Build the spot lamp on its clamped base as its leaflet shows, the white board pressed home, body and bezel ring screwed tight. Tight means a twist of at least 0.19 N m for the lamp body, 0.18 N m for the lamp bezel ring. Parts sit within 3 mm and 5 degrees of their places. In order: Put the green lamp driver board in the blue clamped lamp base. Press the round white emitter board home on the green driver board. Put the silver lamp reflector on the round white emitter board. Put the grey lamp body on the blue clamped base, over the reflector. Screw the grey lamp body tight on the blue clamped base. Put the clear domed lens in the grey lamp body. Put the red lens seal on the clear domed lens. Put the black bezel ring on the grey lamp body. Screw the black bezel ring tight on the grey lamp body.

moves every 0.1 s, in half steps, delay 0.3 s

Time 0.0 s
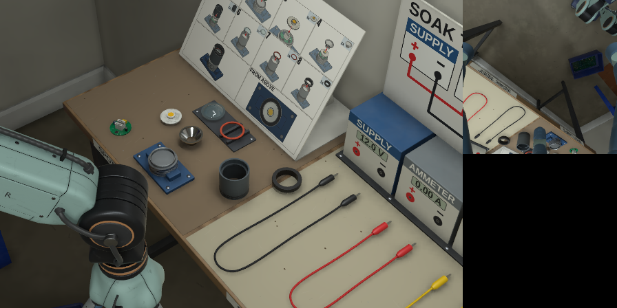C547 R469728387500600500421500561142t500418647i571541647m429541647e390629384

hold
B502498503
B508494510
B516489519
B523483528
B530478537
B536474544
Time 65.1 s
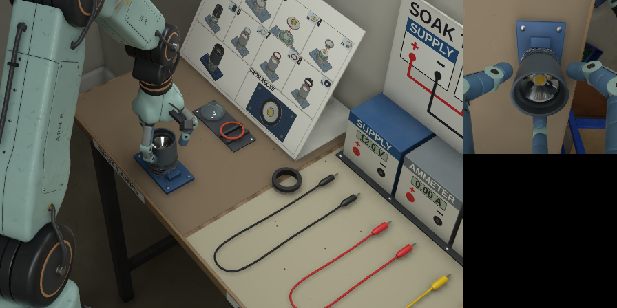C547 R468771512500600500406500467066t500459646i536520646m464521646e446642461

hold
hold
Rt500505500i496498500m504498500
R500500500500504500500
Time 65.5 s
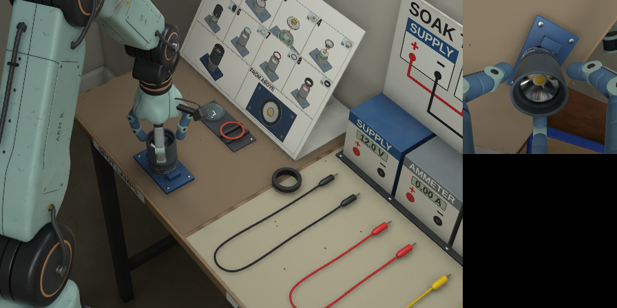C547 R468771512500600500417500444066t500459646i536520646m464521646e446642461

R500500500500510500500i496498500m504498500
R500500500500520500500t500505500i496498500m504497500
R500500500500542500500t500499500i496498500m500499500
R500500500500564500500t500501500i498499500m502498500
R500500500500586500500t500506499i492496498m508495498
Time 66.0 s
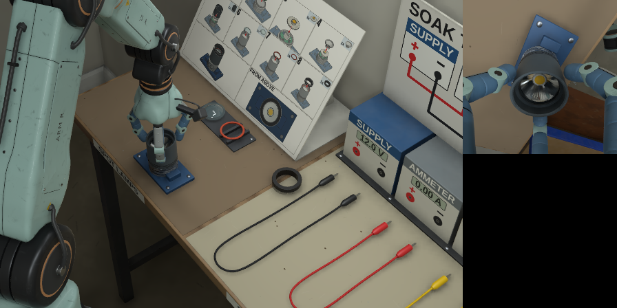C547 R468771512500600500414500449058t500463646i532518646m468519647e446642461

R500500500500602500500t500512497i487493495m514491495
R500500500500612500500t500513496i484491494m516490494
R500500500500614500500i485492495
R500500500500614500500t500511497
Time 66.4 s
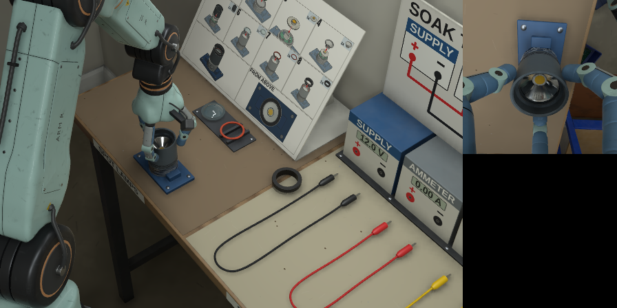C547 R468771512500600500400500501055t500464647i530517647m469519647e446642461

R500498500500610500500
R502498501500610500500
R502500501500610500500
R500500500500612500500
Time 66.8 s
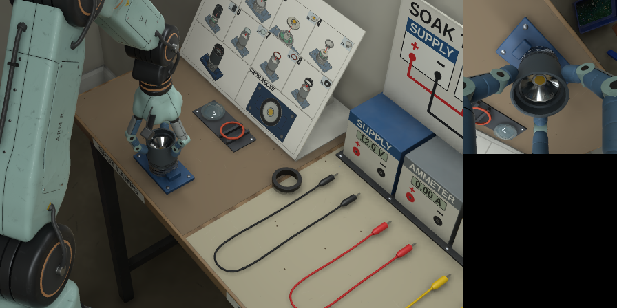C547 R468771512500600500435500576054t500465646i530517646m470519646e446642461

R501500498500612500500
R502498499500612500500
R502498499500612500500
R501500498501614498500
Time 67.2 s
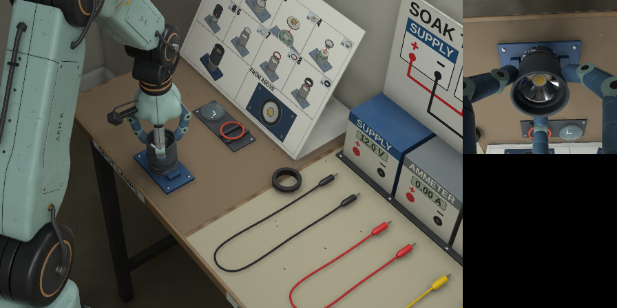C547 R468771513500600500514500599054t500465646i530517646m470519646e446642461

R501500498500612500500i483494495m513490496
R501500498500612500500
R501500498500612500500
R501500498500612500500
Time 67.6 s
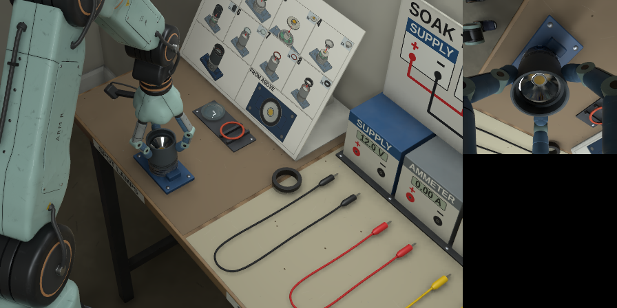C547 R468771513500600500583500555054t500465646i531516646m470519646e446642461

R501500498500606500500
R501500498498596499500
R501500498500580500500
R501500498500562500500
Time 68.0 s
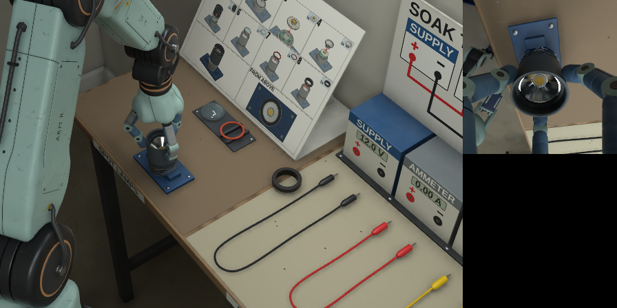C547 R468772513500600501597500475054t500465646i530517646m470518646e446642461

R501500498500548500500i482497495m511487496
R501500498500536500500
R501498498500526500500i480500495m509484496
R500500500500516500500
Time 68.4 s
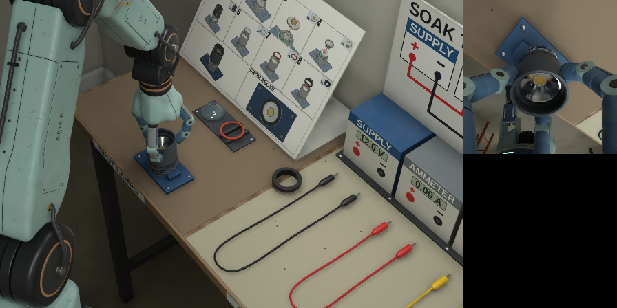C547 R468772513500600500569500428054t500465646i532513646m472521646e446642461

Ri481500495m508483495
hold
hold
Rt500506498i491499498m506493498
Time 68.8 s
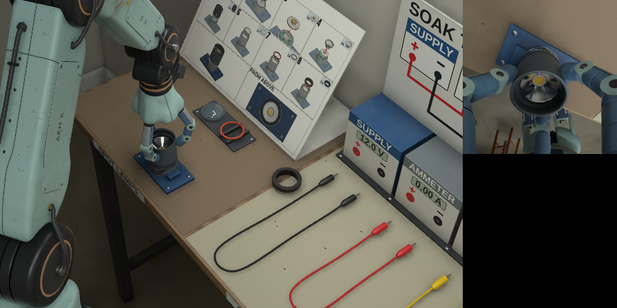C547 R468772513500600500557500418054t500464646i530516646m472521646e446642461

Rt500499500i500499500m501501500
Rt500498500i502501500m499502500
Rt500496500i503502500m497503500
hold
Rt500498500
R500498500i501501500m498500500
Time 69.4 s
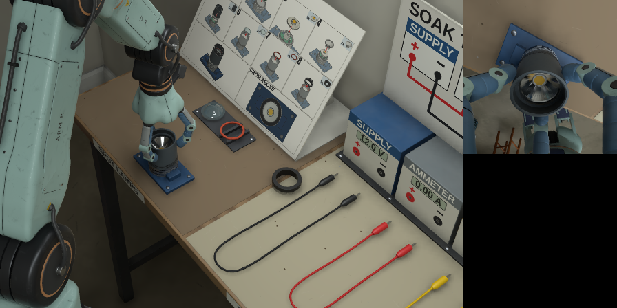C547 R468771513500600500557500418058t500462647i532517647m469520647e446642461

Ri501501500m498499500
hold
Rm499499500
R500494500500502500500
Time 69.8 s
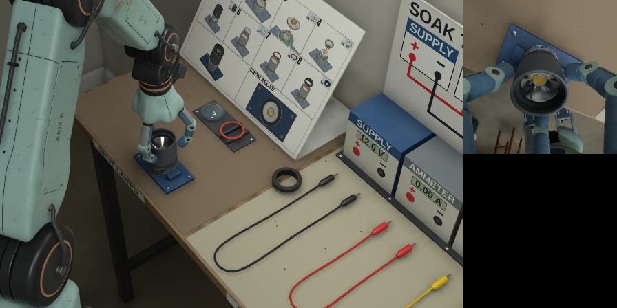C547 R468771513500600500557500418063t500460647i534519646m466521647e446642460

R501484498500504500500
R503468503500508500500
R509450513500512500500
R526458541500514500500
R547494576500514500500
